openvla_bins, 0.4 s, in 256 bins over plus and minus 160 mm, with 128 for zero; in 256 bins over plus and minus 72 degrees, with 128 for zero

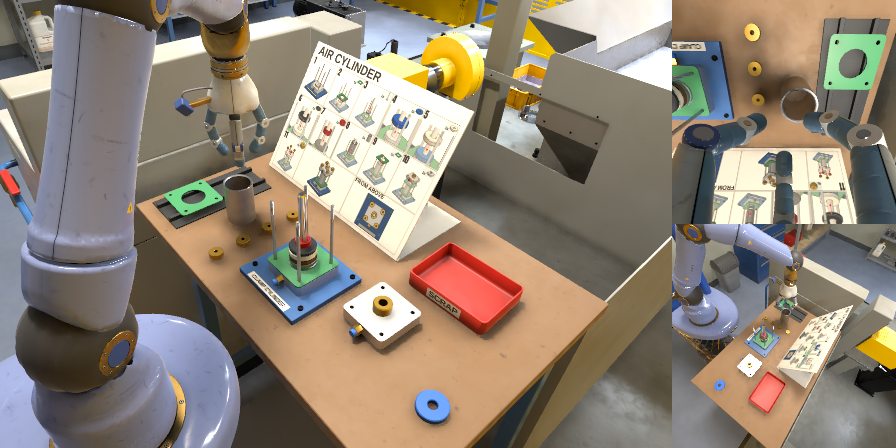R -177 -133 905, -3 77 64, -19 -63 75, 42, tips 0 -28 147, 26 15 147, -26 15 147. Base. Camera 646, 3 -77 -64

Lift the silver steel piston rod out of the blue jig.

141 114 96 128 128 128 54 128 129 128 125 126 128 130 127 128 128 128 128
